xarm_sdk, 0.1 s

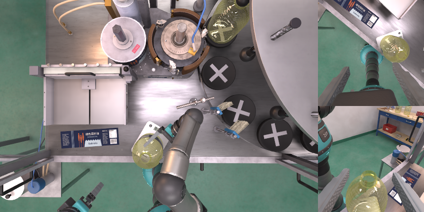R 272 -229 341, 1 91 -42, 100 -1 0, 80. L 339 -18 527, 0 0 -100, 0 -100 0, 80. Camera 368 -388 1192, 3 1 -100, -71 -71 -3
right.set_servo_cartesian([271.8, -229.1, 341.1, 179.9, -65.1, 89.8])
right.set_gripper_position(850)
left.set_servo_cartesian([338.9, -18.2, 527.1, 180.0, 0.0, 0.1])
left.set_gripper_position(850)

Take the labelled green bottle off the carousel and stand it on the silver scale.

finish()
